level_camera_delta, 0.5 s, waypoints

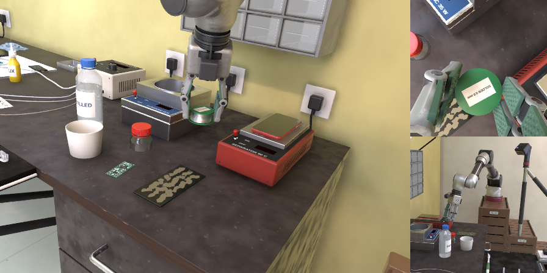R 19 226 653, -1 96 29, 100 1 1, 52. Camera 355, 5 41 91, 99 -11 0

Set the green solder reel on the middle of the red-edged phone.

R631493550500500499486
